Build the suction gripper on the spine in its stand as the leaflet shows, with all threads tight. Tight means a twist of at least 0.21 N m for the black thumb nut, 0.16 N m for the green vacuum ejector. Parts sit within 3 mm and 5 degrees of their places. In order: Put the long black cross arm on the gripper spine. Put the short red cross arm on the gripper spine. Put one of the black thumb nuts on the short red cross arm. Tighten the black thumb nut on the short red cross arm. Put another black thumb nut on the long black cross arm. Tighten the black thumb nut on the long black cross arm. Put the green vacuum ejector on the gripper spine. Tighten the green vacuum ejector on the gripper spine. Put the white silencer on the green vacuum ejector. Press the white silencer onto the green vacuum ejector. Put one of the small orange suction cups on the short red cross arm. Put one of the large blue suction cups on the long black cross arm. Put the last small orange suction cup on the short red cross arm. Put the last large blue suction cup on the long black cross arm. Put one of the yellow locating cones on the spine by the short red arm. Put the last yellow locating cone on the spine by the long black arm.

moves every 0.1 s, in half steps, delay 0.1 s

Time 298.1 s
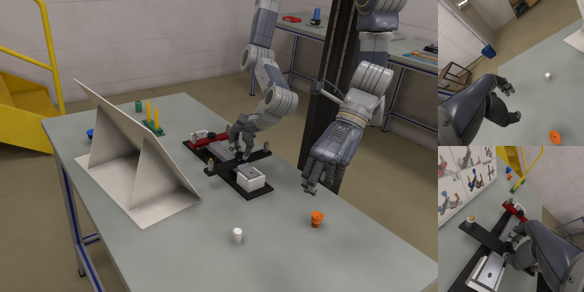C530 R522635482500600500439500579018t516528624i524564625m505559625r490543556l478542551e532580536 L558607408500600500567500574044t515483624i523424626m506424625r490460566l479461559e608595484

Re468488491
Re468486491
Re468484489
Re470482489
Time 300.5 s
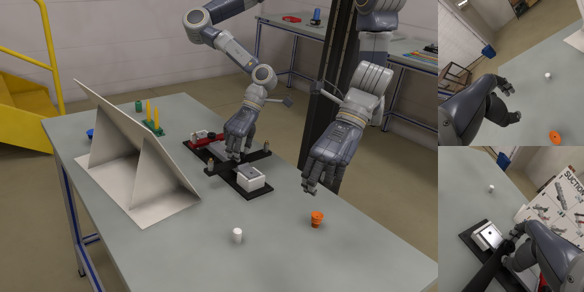C530 R522636481500600500456500410037t515521624i524573625m506572625r490541565l479539560e482554556 L558607408500600500567500574044t515483624i523424626m506424625r490460566l479461559e608595484

R498498502500390500500r500499501e460380483
R498496500500396498500
R498494496500404498500
R498494494498412498500
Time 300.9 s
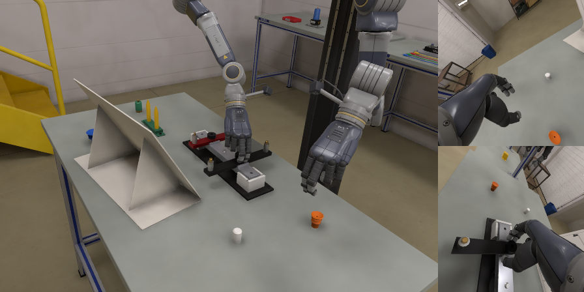C530 R522636482499600501533501406037t515521624i524573625m506573625r490540566l479539560e478529547 L558607408500600500567500574044t515483624i523424626m506424625r490460566l479461559e608596484

R500492492498418498500e536440429
R502492494498414498500e529482455 Le500500500
R502496500500400498500e519522474 Le500500500
R502498502500392500500e514554484
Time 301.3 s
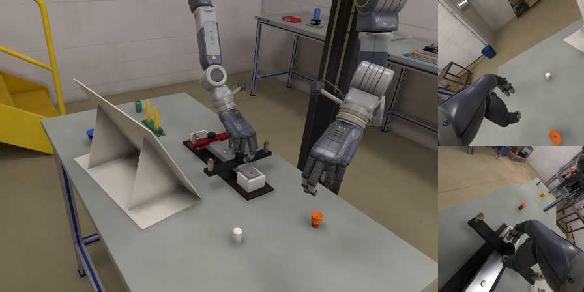C530 R522635481500600499585499448037t515521624i524573625m506573625r490540566l479539560e484523537 L558607408500600500567500574044t515483624i523424626m506424625r490460566l479461559e608596484

R500500502500388502500e523578481
R500500500502388502500e541586469
R498500502502388500500
R500500502502388500500
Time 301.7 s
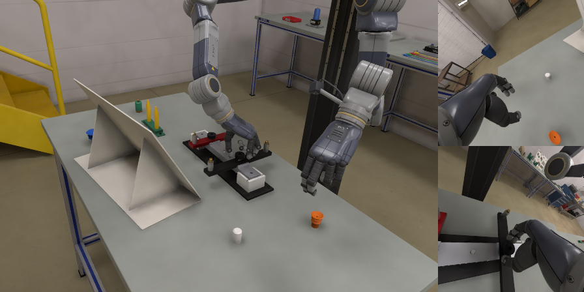C530 R521636482500600500596500529037t515521624i524573625m506573625r490540566l479539560e492538530 L558607408500600500567500574044t515483624i523424626m506424625r490460566l479461559e608596484

R506498498500386500500e598534429
R506498500500386500500
R506498502500388500500
R506498500500396500500e567508466
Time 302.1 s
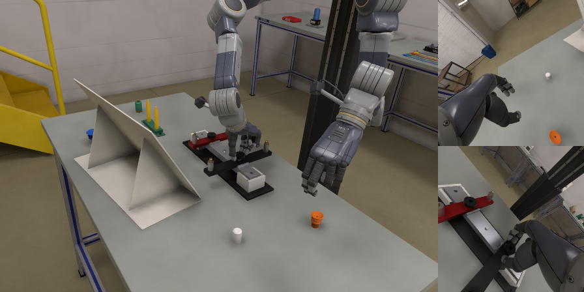C530 R521635481500600500542500591037t515521624i524573625m506573625r490540566l479539560e511543518 L558608408500600500567500574044t515483624i523424626m506424625r490460566l479461559e608596484

R504498500500412500500
R504498500500438500500
R502498500500470500500
hold
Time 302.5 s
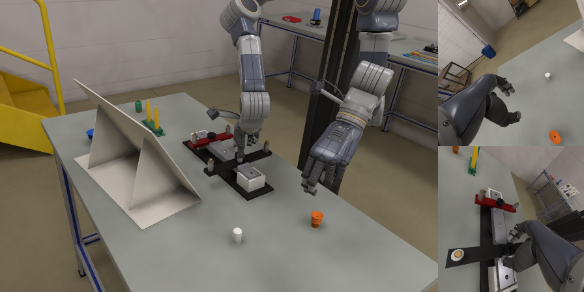C530 R521635481500600500496500600037t515521624i524573625m506573625r490540566l479539560e517542515 L558607408500600500567500574044t515483624i523424626m506424625r490460566l479461559e608596484

hold
hold
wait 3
R502498506
hold
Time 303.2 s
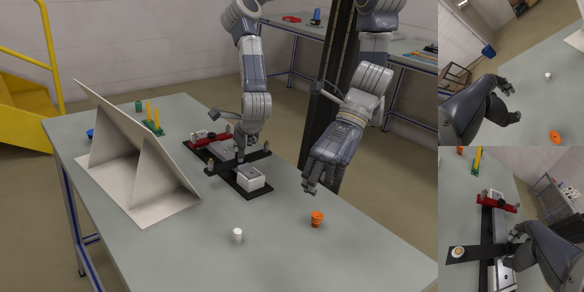C530 R521635481500600500496500600037t515521624i524573625m506573625r490540566l479539560e517542515 L558607408500600500567500574044t515483624i523424626m506424625r490460566l479461559e608596484

hold
hold
R502498504500502500500t500505500i500496500m500495500
R502498506500506500500
R500498504500506500500i500496500m500495500
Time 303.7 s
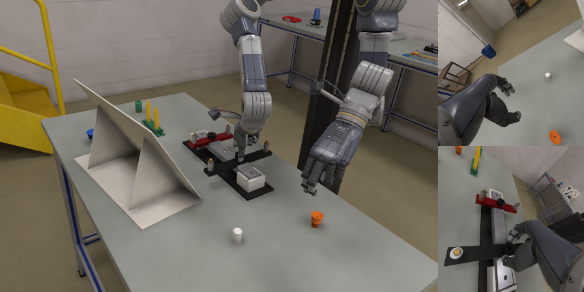C530 R522635481500600500498500600030t515524624i524570625m506569625r490540566l479539560e516541515 L558607408500600500567500574044t515483624i523424626m506424625r490460566l479461559e608596484

R500500504500506500500t500499500i500496500m500495500
R500500504500506500500t500499500i500496500m500495500
R500498504498510500500i500496500m500495500
R502498502498530500500i500496500m500495500
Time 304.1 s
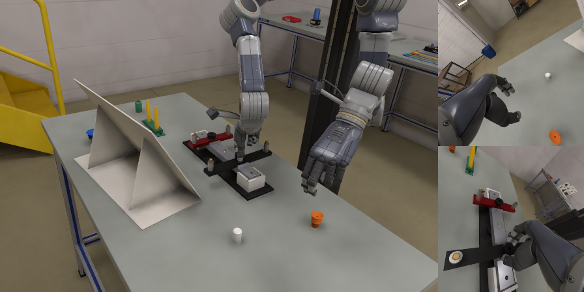C530 R521635481500600500503500600026t515523624i524565625m506564625r490540566l479539560e515542515 L558607408500600500567500574044t515483624i523424626m506424625r490460566l479461559e608596484

R502500502500558500500i500496500m500501500
R500500502500584500500t500502500i499500500m500498499
R500500502500602500500t501508498i499498499m500496498r500500499l500500499
R500500504498612500500t501513497i499496498m499493497r500500497l500500497
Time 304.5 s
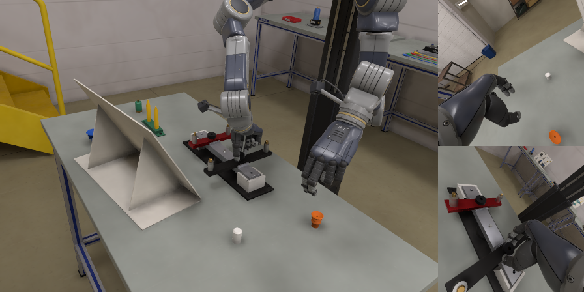C530 R522635481500600500549500587025t515524624i524563625m507564626r490540566l479539560e511544518 L558607408500600500567500574044t515483624i523424626m506424625r490460566l479461559e608596484

R500498504498614500500t501514497i499494498m499492497
R500498504500612500500t501515497m499491497r500500497l501500497
R500498502500612500500t502517496i499493498m500490496r500500497
R500498502498612500500t502518495i499492498m500488496r500500497l501501498e428482590
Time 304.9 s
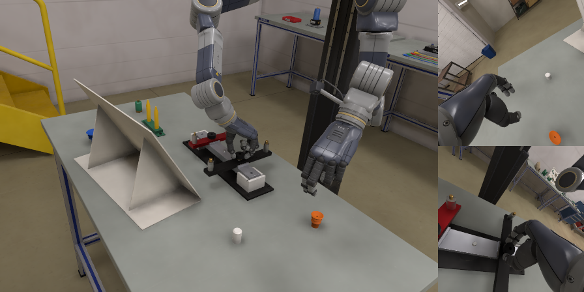C530 R522636481500600501599500510021t515527624i523562625m506563625r490540562l479539556e487543538 L558607408500600500567500574044t515483624i523424626m506424625r490460566l479461559e608596484

R500498504498612500500t502519494m500488495r500500497l500500498
R500498504498612500500r500500497l500500498
R498498504498606500500i499492497l500500498
R498498504498578500500m499487494r500501498l500501498
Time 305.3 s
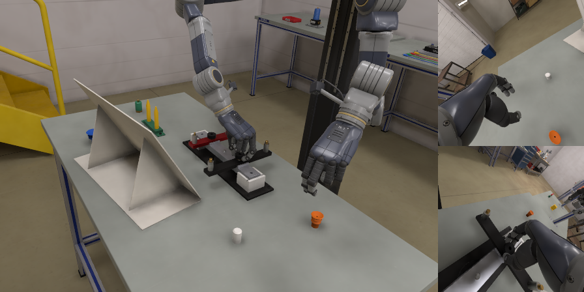C530 R522635481500600500575500433021t515527624i524562625m507564626r490540559l479540553e477535551 L558607408500600500567500574044t515483624i523424626m506424625r490460566l479461559e608595484

R500498504500550500500
R502498504500536502500
R500498504500530502500r499501499l500501499
R502498504500530502500t502516496i498493498m499488495
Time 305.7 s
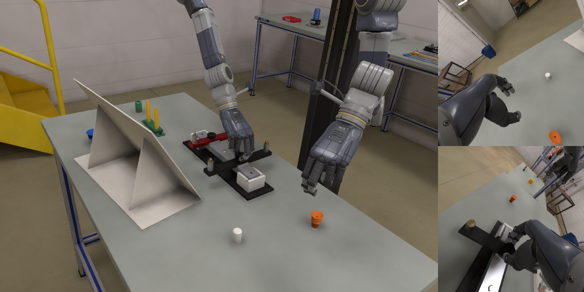C530 R522636480501600500550500413021t515527624i524562625m507564625r490541557l479541552e479525544 L558608408500600500567500574044t515483624i523424626m506424625r490460566l479461559e608595484

R502496504500530500500t502517495i498492498m499487495r500501499l500501499e519468462
R500496502498534500500t502515496i499493498m499488495r500501499e513486478
R500498502498552500500t502517495i499492497m499487495e513496480
R500498504500574502500t502513497i499495499m499491497r500501499e508516488
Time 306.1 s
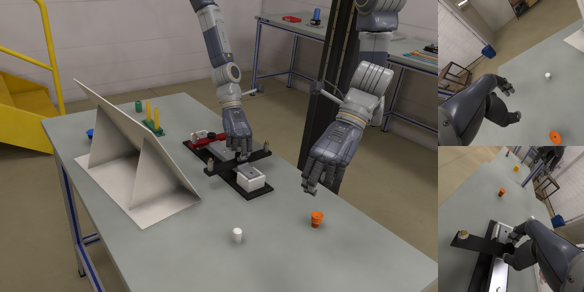C530 R522635480501600499522499402021t515526624i524562625m506563625r490542556l478542551e483521538 L558607408500600500567500574044t515483624i523424626m506424625r490460566l479461559e608595484

R500498504502588502500e496550510
R500498504502600500500t501515496i499494498m500490496e491598532
R500498504502610500500t501517495i499492497m500489495
R500498506500614500500t502519494m500488494
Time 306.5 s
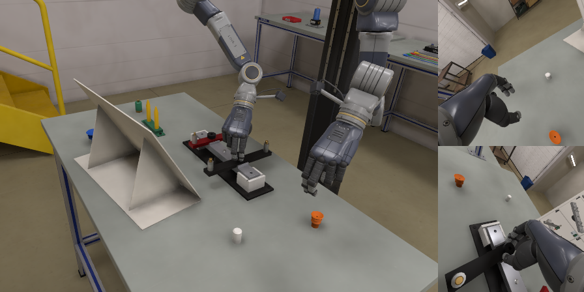C530 R521635480500600500460500408021t516527624i524562625m506563626r490543556l478542551e482532541 L558608408500600500567500574044t515483624i523424626m506424625r490460566l479461559e608596484

R502498504500614500500t501519494m499487494e551582471
R502498504500614500500e561570464
R502500504500614502500i498491497
R502500506500614502500e567546462
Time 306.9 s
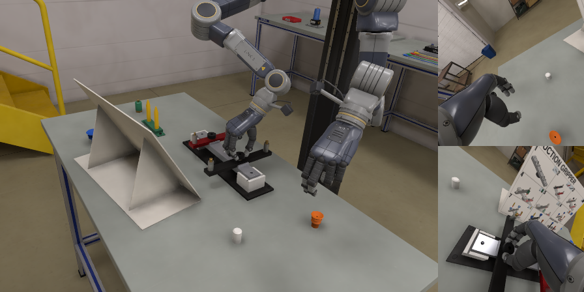C530 R521636481500600500402500480021t516527624i524562625m506563626r490543556l478542551e495554535 L558607408500600500567500574044t515483624i523424626m506424625r490460566l479461559e608596484

R502500506500614500500e563526460
R502500504500614500500
R502500504500606500500e553516471
R502500506500588500500
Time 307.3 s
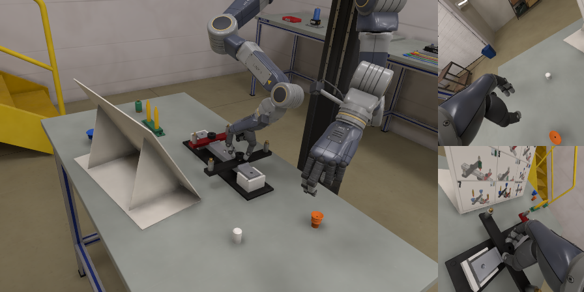C530 R521636481500600500414500551021t516527624i524562625m506563625r490543556l478542551e506559529 L558608408500600500567500574044t515483624i523424626m506424625r490460566l479461559e608596484

R502500506500564500500
R502500504500532500500t499519494m500488495
hold
hold
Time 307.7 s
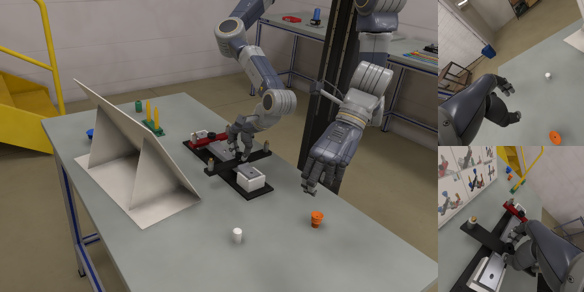C530 R521636481500600501440499580021t517526624i524562625m506562625r490543556l478542551e512560526 L558608408500600500567500574044t515483624i523424626m506424625r490460566l479461559e608596484

R502500504498498502500t498516496i499493498m500490496
R502500504498496502500t499507498i500497499m500496498
R502498504498494500500t500499500i500501500m500501500
R502498504498488500500t500498500i500502500m500502500
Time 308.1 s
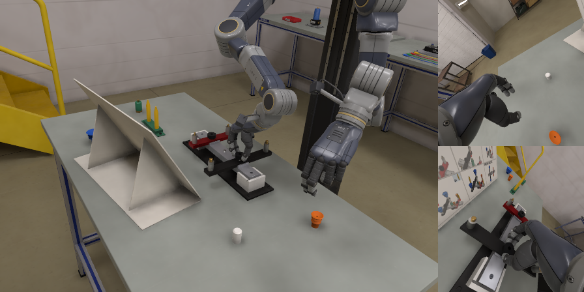C530 R521636481500600500438500579023t517525624i524563625m506563626r490543556l478542551e511560526 L558607408500600500567500574044t515483624i523424626m506424625r490460566l479461559e608596484

R502500502500466500500t499498500i499503500m500503500
R500500500500440500500t499497500i499504500m500504500e478492511
R498500500498416500500t499495500i500507500m500508500r500499504l500499503
R498500500498396500500t499498500r500499503e447478525
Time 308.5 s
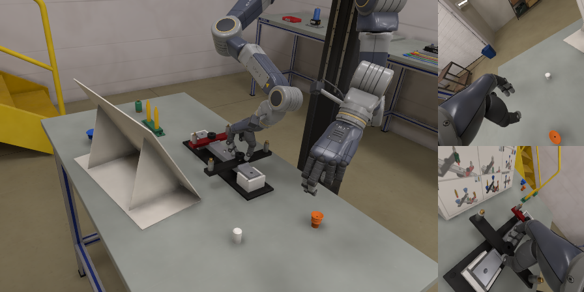C530 R521636481500600500412500547032t516521624i523569625m506568626r490542557l478542552e506559529 L558607408500600500567500574044t515483624i523424626m506424625r490460566l479461559e608596484

R500500502498388500500t499500500r500498506l501498506
R500498502500388500500t499501500r500499504l500499503e437458530
R500498504500388500500l500500503e437446530
R500498502498388500500r500500502l500500502
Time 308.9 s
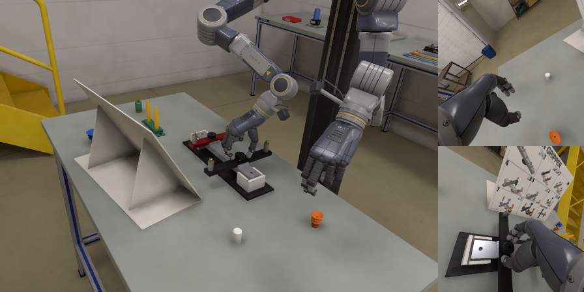C530 R521636481500600500403500474036t516521624i524572625m506572625r490541562l478540556e496554534 L558607408500600500567500574044t515483624i523424626m506424625r490460566l479461559e608596484

R500498502500388500500r500500502e439432538
R500498504500388500500r500500502e443444552
R500500504500388498500r500500502l501500501e446466571
R502500502498388498500
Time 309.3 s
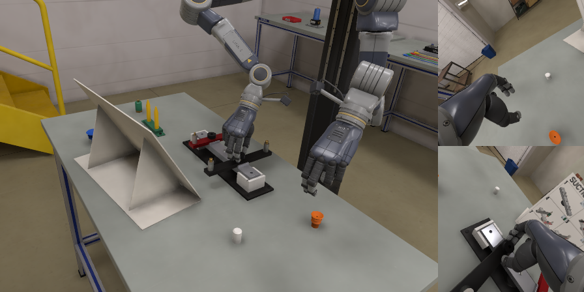C530 R521636481500600501465501406036t515521624i524572625m506572625r490541565l478540558e480539546 L558608408500600500567500574044t515483624i523424626m506424625r490460566l479461559e608596484

R500498498498388498500
R498496498498388498500l500499501
R500494494498388498500
R500496494498388498500e527462449 Le500500500
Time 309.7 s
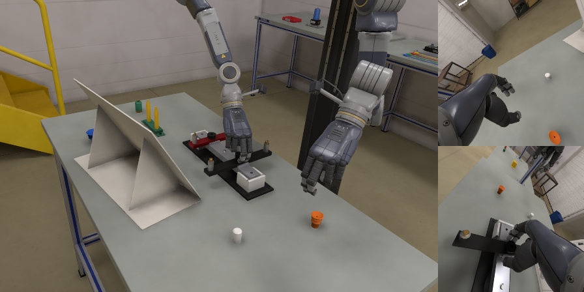C530 R522636482500600500548500412036t515521624i524572625m506573626r490541566l479539560e480524543 L558607408500600500567500574044t515483624i523424626m506424625r490460566l479461559e608596484

R502494494498388498500e523504465 Le500500500
R500496498500388500500e517544480
R498498500500388500500e520574483
R496500500500388502500e537582469
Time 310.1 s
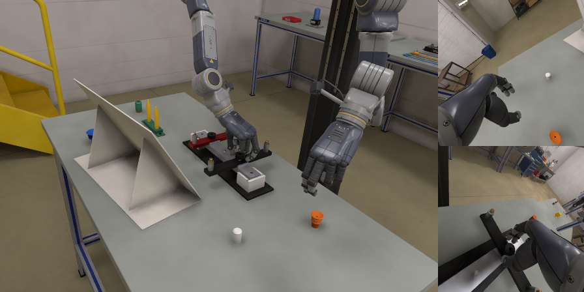C530 R522636481500600499595500468036t515521624i524572625m506573626r490541566l479539560e483527538 L558607408500600500567500574044t515483624i523424626m506424625r490460566l479461559e608596484

R496500500500388502500
R500500500502388500500
R506498496502388500500e596540429
R506498496500388500500
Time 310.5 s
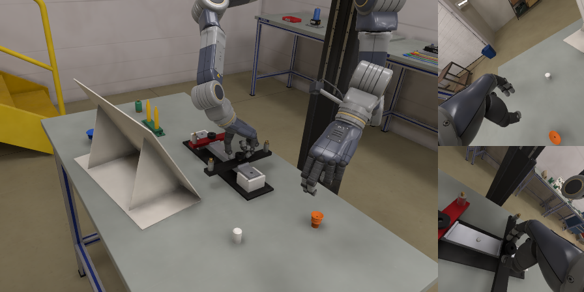C530 R521636482500600500580500560036t515521624i524572625m506573626r490541566l479539560e500541524 L558608408500600500567500574044t515483624i523424626m506424625r490460566l479461559e608596484

R506498500500388500500
R506498500500392500500
R504498500500406500500e553500475
R502498500498428500500
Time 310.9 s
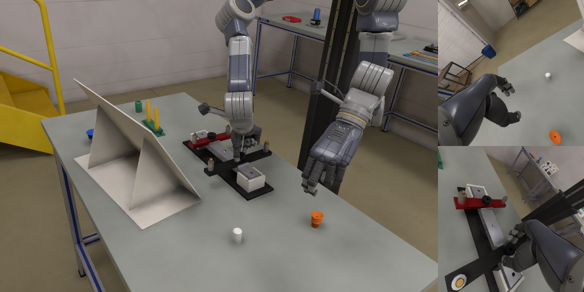C530 R521636482500600501522499598036t515521624i524572625m506573626r490541566l479539560e513543517 L558607408500600500567500574044t515483624i523424626m506424625r490460566l479461559e608596484

R504498500498460500500
R504498500500486502500
R502500502
hold
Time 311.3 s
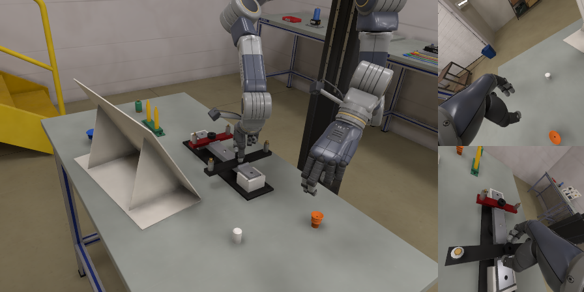C530 R521636481500600500495500600036t515521624i524572625m506573626r490541566l479539560e516542515 L558607408500600500567500574044t515483624i523424626m506424625r490460566l479461559e608596484

hold
hold
R502498504500504500500t500505500i500496500m500495500
R502496504500506500500
R502496504500506500500i500496500m500495500
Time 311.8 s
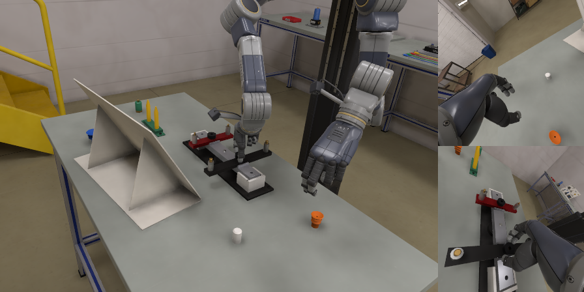C530 R521636481500600501498499600032t515523624i524570625m506570626r490541566l479539560e517542515 L558607408500600500567500574044t515483624i523424626m506424625r490460566l479461559e608596484

R502498504498506500500t500499500i500496500m500494500
R502498504498506500500i500496500m500494500
R500496504500510500500i500496500m500494500
R500498504500530500500i500496500m500499499
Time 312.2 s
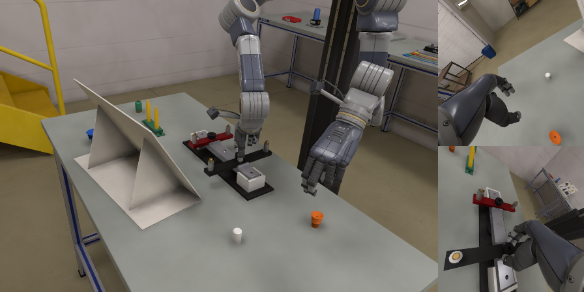C530 R521635481500600500504500600026t515523624i524564625m506563626r490541566l479539560e516542515 L558607408500600500567500574044t515483624i523424626m506424625r490460566l479461559e608596484

R500498504500558500500i500496500
R502498502500584500500i500496500
R500500502498602500500t500505499i499499499m500497499
R500500502498610500500t500512498i499496499m500493498r500500498l500501498
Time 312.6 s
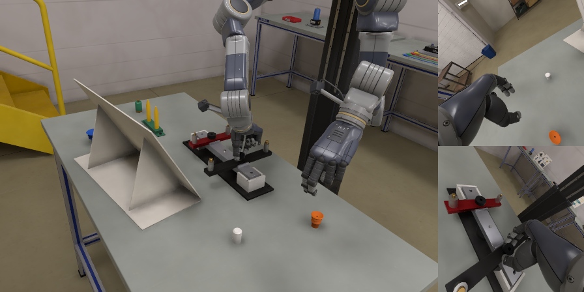C530 R522635482499600500558500581024t515524624i524562625m507564625r490541566l479539560e507544521 L558607408500600500567500574044t515483624i523424626m506424625r490460566l479461559e608596484

R500498500498614500500t501518495i498493497m499490496r500500497l501500497
R500498500498614500500t502520495i498490497m499488496l501500497e408490582
R500500500498612500500m499487495r500500497l501501497
R500500502498612500500r500500497l501500497
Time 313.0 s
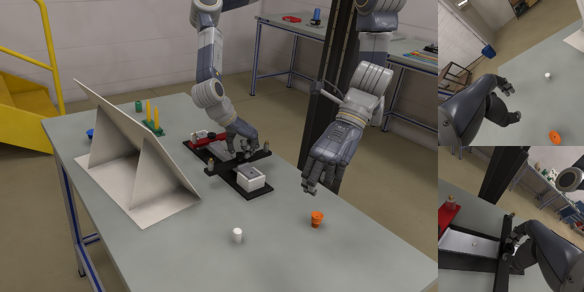C530 R522635481499600501599500510021t515527624i524561625m506563625r490541562l479539556e487542537 L558607408500600500567500574044t515483624i523424626m506424625r490460566l479461559e608596484

R498500502498614500500r500500497l500500498
R498500502498612500500m500488495r500500497l500500498
R498500502498606500500
R498498504498580500500r499501498l500501498
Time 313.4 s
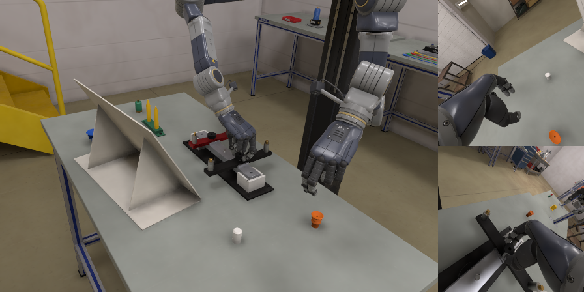C530 R522635481500600500574500433021t516526624i523561625m506563625r491540559l479540553e477535550 L558607408500600500567500574044t515483624i523424626m506424625r490460566l479461559e608596484

R498500504500554500500
R500500504500540502500
R500500504500536502500t500516495i499492497m499489495r500501499l500501499
R500498504500536500500t500517495i499491497m499488495e523464457
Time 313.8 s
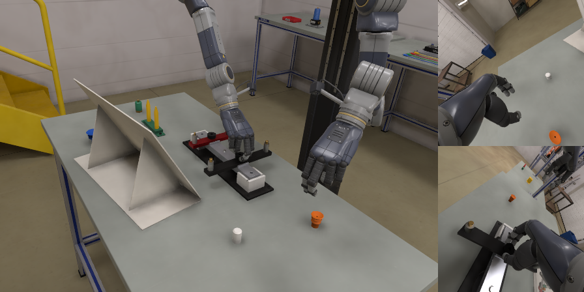C530 R522635480501600500550500413021t516527624i524561625m506564626r490541557l479541552e479526545 L558607408500600500567500574044t515483624i523424626m506424625r490460566l479461559e608596484

R500498504498540500500t500516495i499492497m500489495r500501499l500501499e517480470
R500498502498556502500t501512497i499495498m500491496r500501499e515494474
R498498502500576502500e510512484
R498500504502592502500t501514496i498495498e496558512
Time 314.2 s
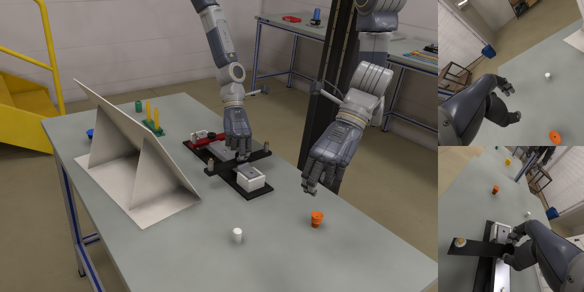C530 R522635480501600499506499400021t515526624i524561625m506563625r490543556l478542551e483523538 L558607408500600500567500574044t515483624i523424626m506424625r490460566l479461559e608596484

R500500504502604500500t501516496i498493498m500490496e491612538
R498500506502610500500t501514496i499494498e507636538
R498500506500612500500t501516496i499493498
R500500506500614500500t501517495i498491497m500488495e557590474
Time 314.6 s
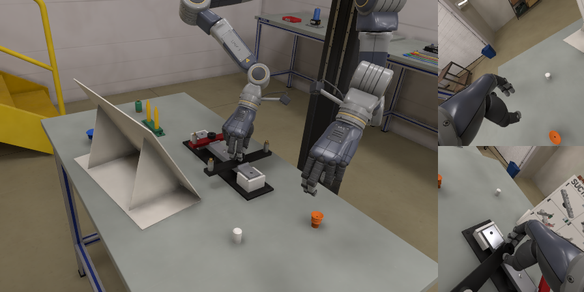C530 R521636480501600500432500427021t515527624i524562625m506563625r490543556l478542551e485547543 L558607408500600500567500574044t515483624i523424626m506424625r490460566l479461559e608596484

R502500506500614502500t501518495
R502500506500614502500i498490497e571554456
R502500506500614500500e569532452
R502500504500614500500
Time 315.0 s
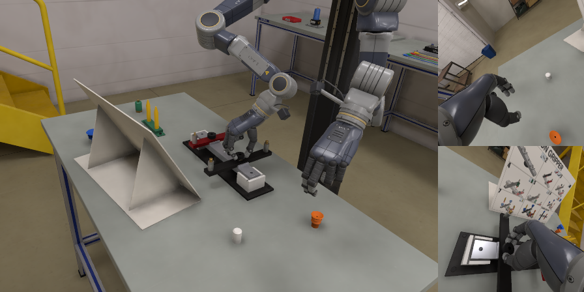C530 R521636481500600500400500503021t515527624i524562625m507563625r490543556l478542551e499559534 L558607408500600500567500574044t515483624i523424626m506424625r490460566l479461559e608595484

R502500504500614500500e565522462
R502500506500606500500
R504500504500588500500
R504500504500560500500
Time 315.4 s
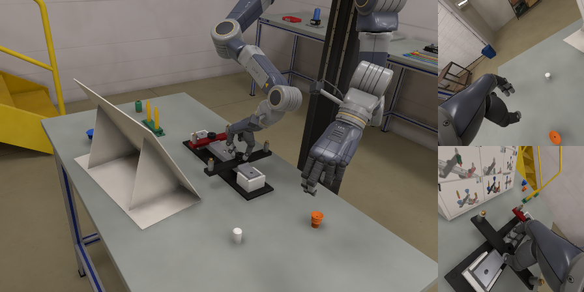C530 R521636481500600501431500572021t516527624i525562625m507563625r490543556l478542551e511563528 L558608408500600500567500574044t515483624i523424626m506424625r490460566l479461559e608596484

R502500504498528500500
hold
hold
R502500504500496500500t500515496i498492497m499491496
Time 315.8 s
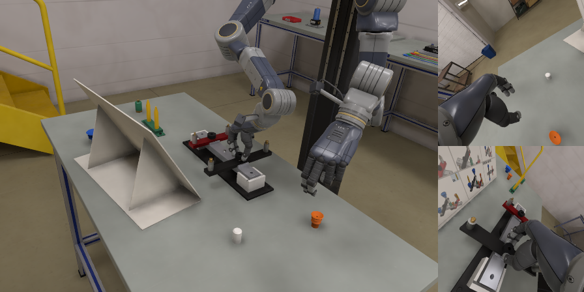C530 R521636481500600500440500580021t516526624i525562625m506563625r490543556l478542551e513563528 L558607408500600500567500574044t515483624i523424626m506424625r490460566l479461559e608596484

R502498502500494500500t500506499i499497499m500497499
R502500502500492500500t500499500i500501500m500501500
R502500502498488500500t500498500i500502500m501502500
R502500502498466500500t499497500i500503500m500503500e486494506
